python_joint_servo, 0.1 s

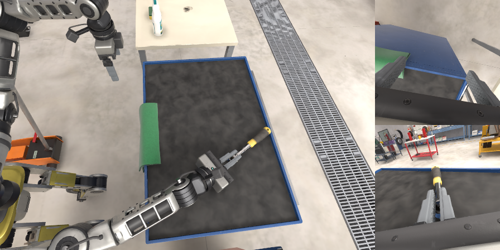R joints 88 -7 -81 15 -66 13 -34, 795 25 39, 85 49 -19, 49 -87 0, 9. L joints -25 132 39 81 127 -101 18, 426 362 130, 0 0 -100, 0 100 0, 110. Torso joints 297. Camera 592 -163 648, 9 46 -89, 99 -11 4
right.servo_j([1.529, -0.122, -1.411, 0.268, -1.154, 0.233, -0.599])
right.gripper.move(0.009)
left.servo_j([-0.443, 2.312, 0.685, 1.411, 2.213, -1.757, 0.315])
left.gripper.move(0.110)
torso.move(0.297)

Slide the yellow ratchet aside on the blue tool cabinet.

right.servo_j([1.600, -0.052, -1.711, 0.417, -1.273, 0.221, -0.160])
right.gripper.move(0.000)
left.servo_j([-0.442, 2.313, 0.680, 1.412, 2.215, -1.754, 0.313])
